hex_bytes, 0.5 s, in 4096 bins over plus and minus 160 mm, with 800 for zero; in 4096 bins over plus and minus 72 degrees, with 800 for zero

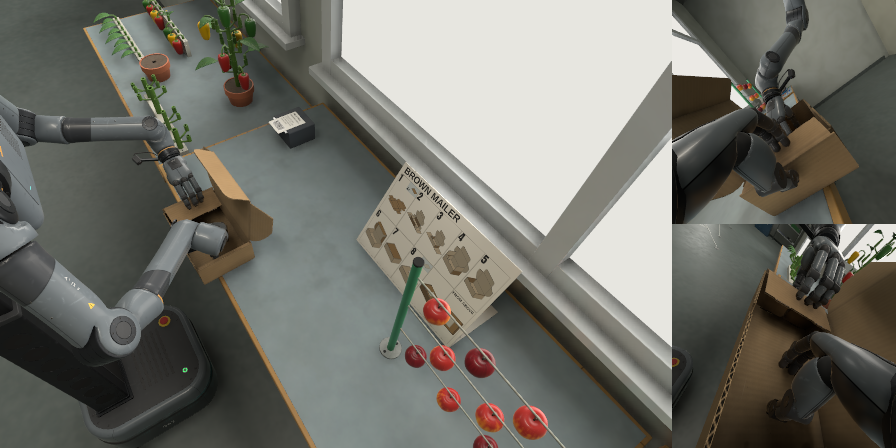R -343 1076 710, 1 100 0, -25 0 97, 50, tips 17 13 123, 27 79 124, 6 80 124, -16 80 121. L -442 1015 849, 27 89 -36, -53 45 72, 38, tips 17 -22 123, 26 -75 125, 6 -77 124, -15 -77 121. Base. Camera 1895, 1 80 60, 100 -2 0

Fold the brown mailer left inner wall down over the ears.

80080080080080080085380280D8058007FE80D8008008008008008007FC7C780A8078008028B28008017FF8008008008007FA80D800800800800800800
